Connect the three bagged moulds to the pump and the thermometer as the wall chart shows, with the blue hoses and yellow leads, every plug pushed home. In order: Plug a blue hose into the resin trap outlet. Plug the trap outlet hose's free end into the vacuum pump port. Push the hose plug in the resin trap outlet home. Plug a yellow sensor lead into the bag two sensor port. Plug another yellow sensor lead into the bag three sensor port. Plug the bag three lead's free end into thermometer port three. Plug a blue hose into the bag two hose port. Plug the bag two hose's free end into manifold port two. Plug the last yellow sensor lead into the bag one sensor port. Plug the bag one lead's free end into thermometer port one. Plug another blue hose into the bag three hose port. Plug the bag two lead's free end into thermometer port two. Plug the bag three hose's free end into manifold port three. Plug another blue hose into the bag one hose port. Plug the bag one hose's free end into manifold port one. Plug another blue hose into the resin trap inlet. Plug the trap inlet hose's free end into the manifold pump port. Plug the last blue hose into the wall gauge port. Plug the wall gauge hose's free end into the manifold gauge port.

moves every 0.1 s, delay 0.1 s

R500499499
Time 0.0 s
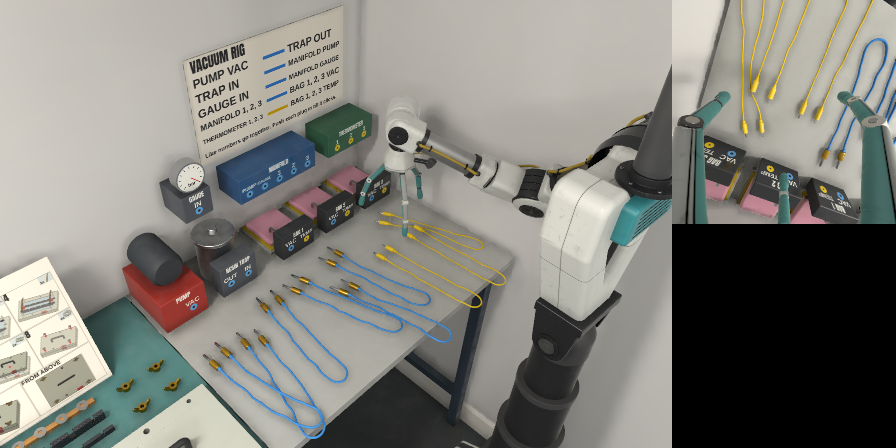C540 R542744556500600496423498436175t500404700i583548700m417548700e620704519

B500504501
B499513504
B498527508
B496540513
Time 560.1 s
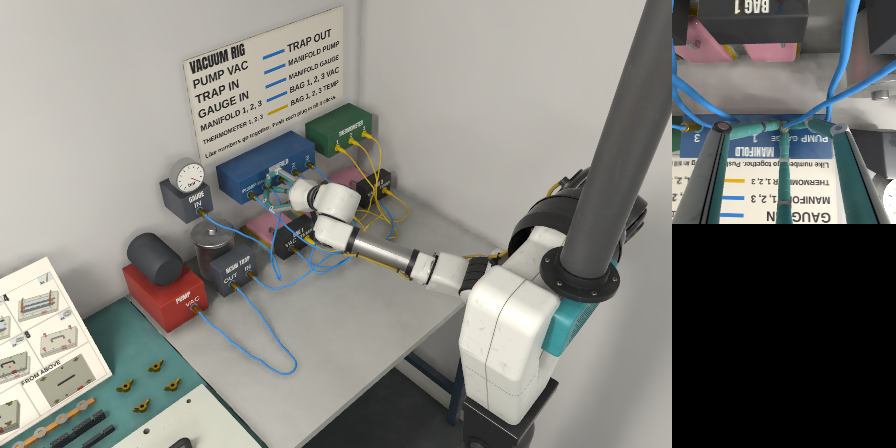C540 R459725550435538566425452454009t500488697i509505698m492505697e580718459

R500500501
R501500499
R502499497
R503499496
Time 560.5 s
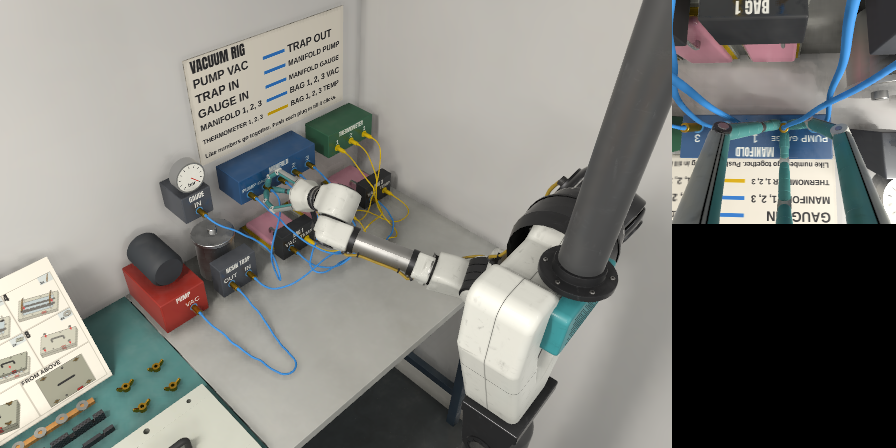C540 R459725550435538566425452454009t500488697i509506698m491506697e581718459

hold
Ri467479481m534479481
hold
hold
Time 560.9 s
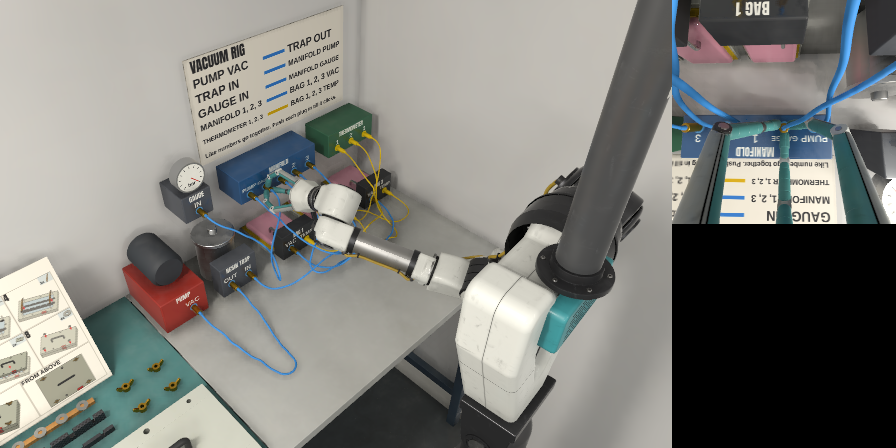C540 R459725550435538566425452454009t500489697i509506698m491506698e581718459

R502499498t500519493i474483487m527484487
R501499499t500513496i483488492m518489492
Rt500504499i494496498m506496498
Rt500500499i500501500m499500500
R500499499t500499500i501500500m499500500
Rt500498500i501500500m499500500
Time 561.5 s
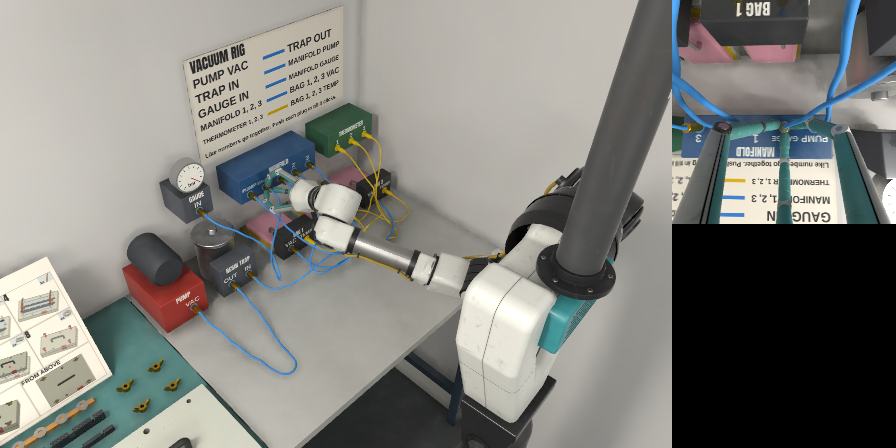C540 R460725550435539566425452454013t500487697i510508699m489508698e581718459

Rt500498500m499500500
Ri501500500
Rt500501499i501500499
Rt500501500m500500499
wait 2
R500497498
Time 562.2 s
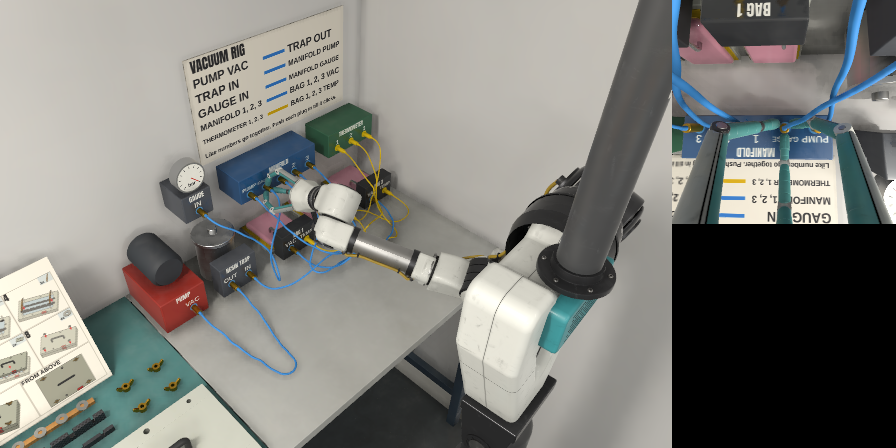C540 R460725550436539566425452455016t500486697i512508698m488508697e581718459

R501490497499500499500i500499500
R503480496498500498500
R506470493498499497500
R509464490497499497500t500499500i499500500m499500501
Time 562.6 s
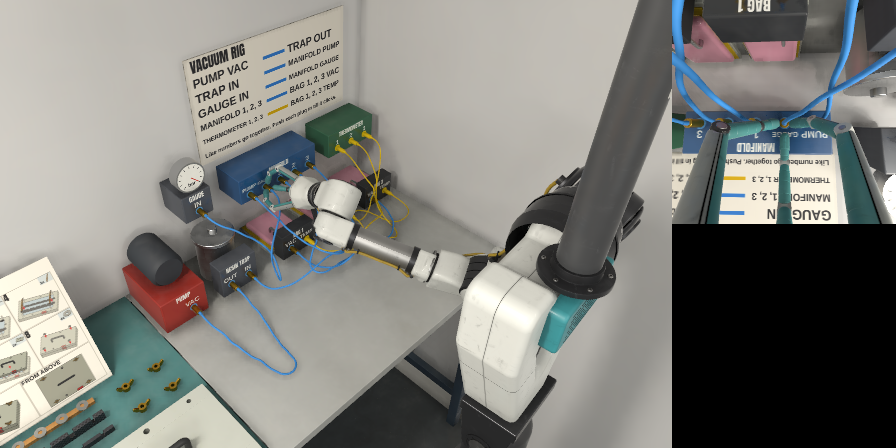C540 R460722550436540565424452455016t500486698i513508698m488508697e581718460

R513461482496499496500t500497500i503502500m497501501
R516460474496499496500t500495501i505503501m495502501
R519466466496499495500t500495501i505502501m495502501
R521473461496499495500t500495501i505502501m495502501
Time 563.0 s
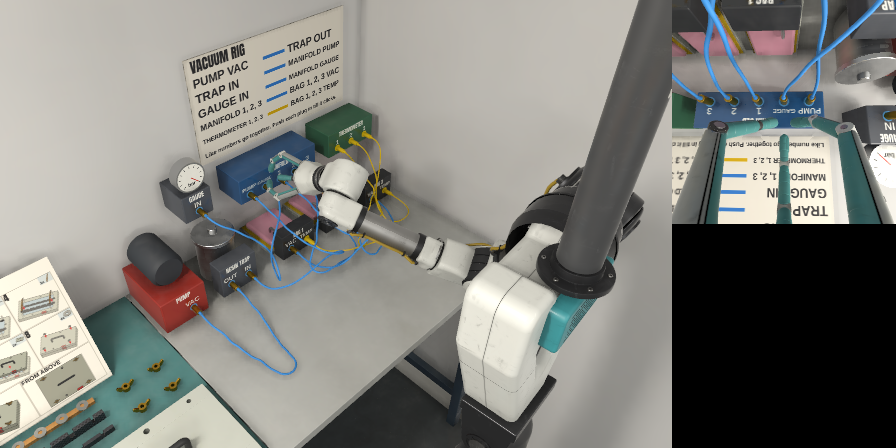C540 R464710544437545563423454456024t500482698i516510699m484510698e583716464

R520484459496499496500t500493501i506503501m494503501
R518491459497499497500t500496501i504502501m497502501
R516498458t500493500i506503500m494504500
R514499457498500498500t500497500i503501500m498502500
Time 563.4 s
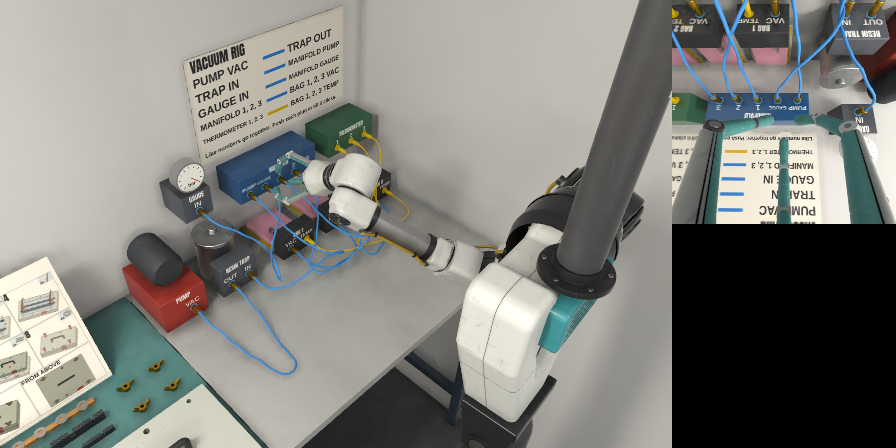C540 R471705531438551560422455457037t500475699i522513700m478512700e587717463

R513500456498500498500t500493500i506503500m494504500
R511500454498500498500t500498500i503502500m497501500
R509502453498500498500t500493500i506504500m493503500
R507502452498499498500t500498500i502501500m498501500
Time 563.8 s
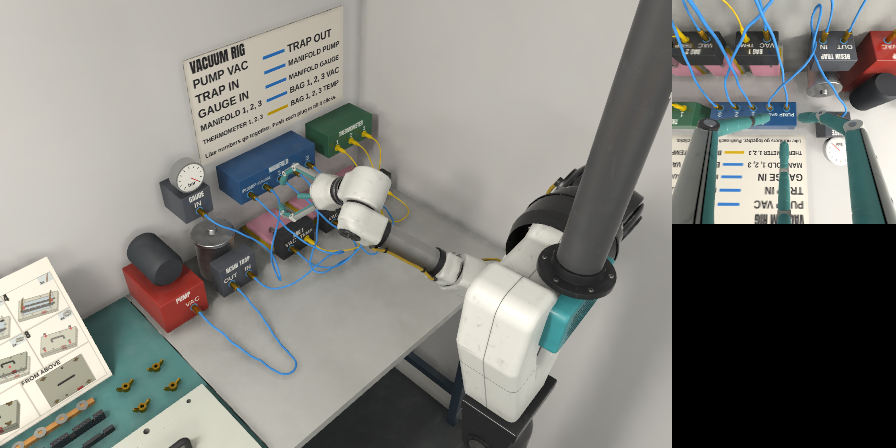C540 R475706517439553559421456458050t500469699i527516700m473516700e589720457

R506504450498499498500t500493500i506503500m494504500
R504506449498499498500t500497500i502501500m498502500
R502508447498500498500t500493500i507504500m494504500
R500508446498500498500t500498500i502502500m498501500
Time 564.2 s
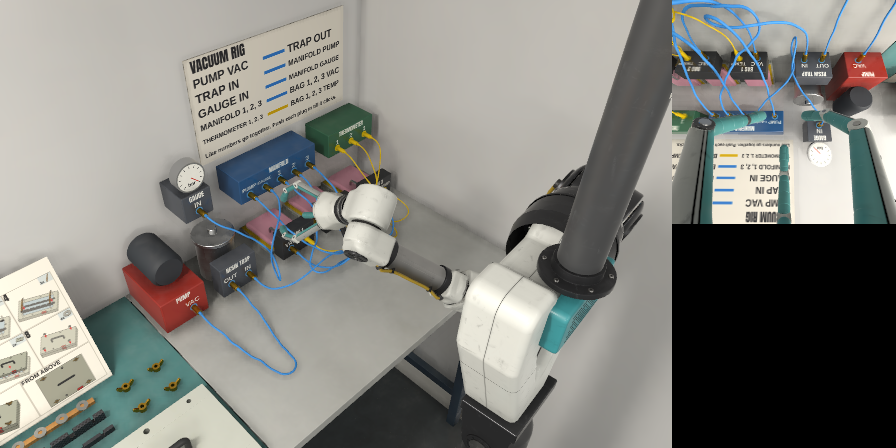C540 R477708501440556557420457458062t500462699i532518700m468519700e590724450

R498511444498500498500t500493500i506504500m494503500
R496513444498500498500t500498500i502501500m497501500
R495514448t500493500i507503500m493504500
R495514453499499498500t500498500i503501500m498501500
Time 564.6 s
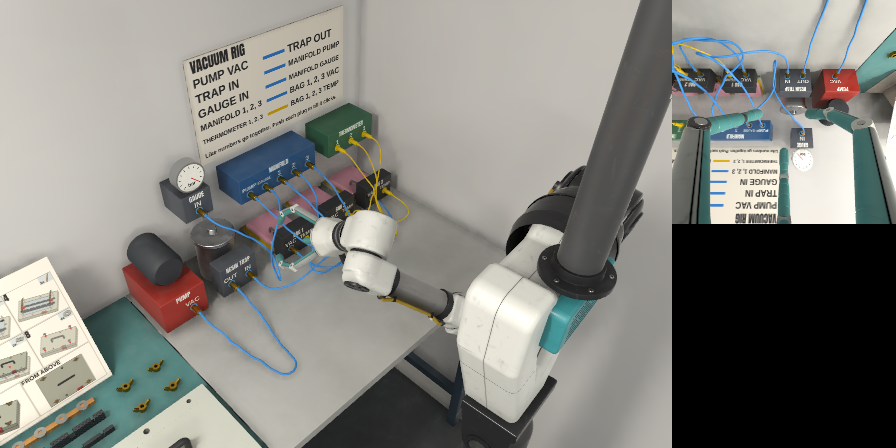C540 R477712483441558556419457459074t500456699i537522700m462522700e589727440

R495512462499499499500t500493500i506504500m494504500
R496510471t500490500i508505500m492505500
R498506482
Rt500496500
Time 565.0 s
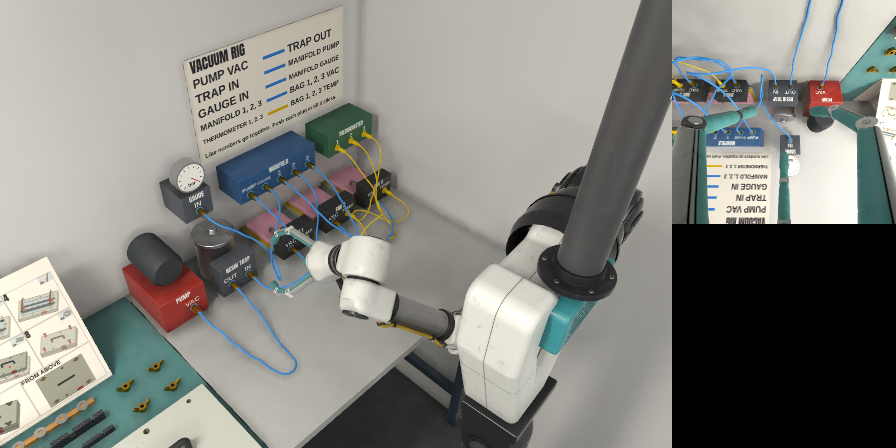C540 R475716471441559555419458459095t500445699i546527700m454527700e588728432

hold
hold
hold
hold
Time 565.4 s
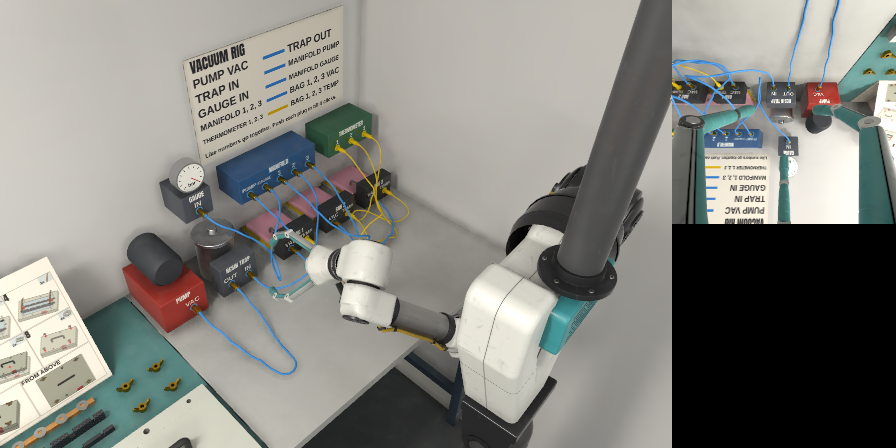C540 R475716470441559555419458459099t500444699i548528700m452528700e589729431

hold
hold
hold
hold
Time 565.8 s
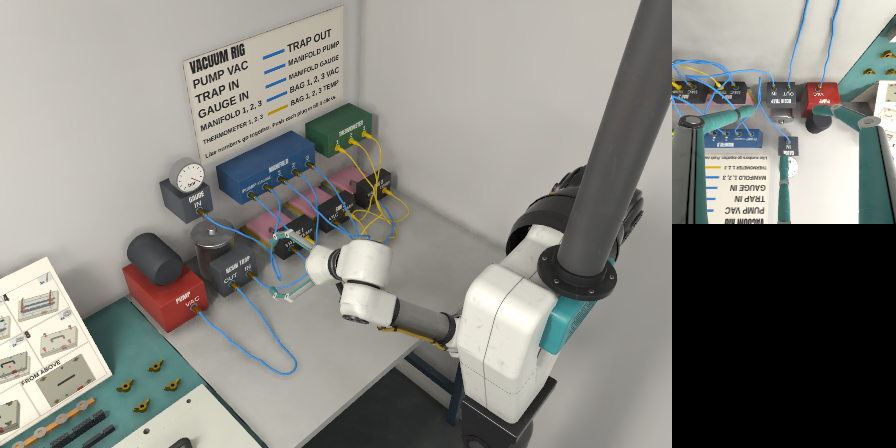C540 R475716470441559555419458459099t500444699i548528700m452528700e589728431

hold
